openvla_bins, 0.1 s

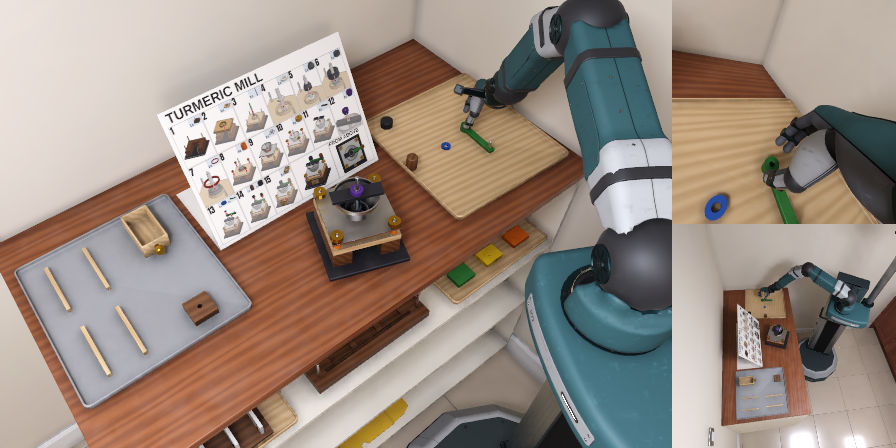R 312 -252 1446, -23 54 81, 27 -76 59, 38, tips 15 20 124, 24 73 125, 6 73 126. Base. Camera 1029, -1 -62 -78

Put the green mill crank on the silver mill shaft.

128 129 130 128 128 128 96 128 128 128 128 128 128 128 128 128 128 128 128
